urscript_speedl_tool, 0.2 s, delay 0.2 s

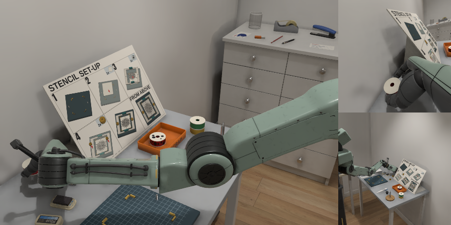R -392 605 738, -73 64 25, 33 0 95, 31, tips 19 21 149, 19 89 150, 8 54 75, -13 51 68. Camera 658, 0 50 86, 100 0 0

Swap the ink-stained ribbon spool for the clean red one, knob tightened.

speedl(in_tool([0.069, 0.000, -0.054, 0.00, 0.00, 0.00]), a=5)
rq_move(218)
set_thumb([0.000, 0.000, 0.000])
set_index([0.000, 0.000, 0.000])
set_middle([0.000, 0.000, 0.000])
set_ring([0.000, 0.000, 0.000])
